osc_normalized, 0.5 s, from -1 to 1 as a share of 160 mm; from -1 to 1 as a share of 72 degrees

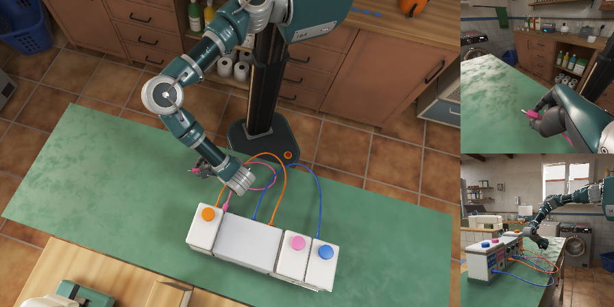R 312 -429 939, -11 -57 -81, -98 19 0, 4, tips 14 32 125, 16 58 126, 6 43 71, -10 40 63, -21 39 57. Base. Camera 695 -440 1945, -37 12 -92, 31 95 0

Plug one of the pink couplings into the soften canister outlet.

[0.034, 0.017, 0.087, 0.000, 0.000, 0.000, 1.00, 0.004, -0.025, 0.017, -0.006, 0.016, 0.014, 0.001, 0.001, -0.029, 0.000, 0.000, -0.018, -0.003, 0.002, -0.017, 0.000, 0.000, 0.000]
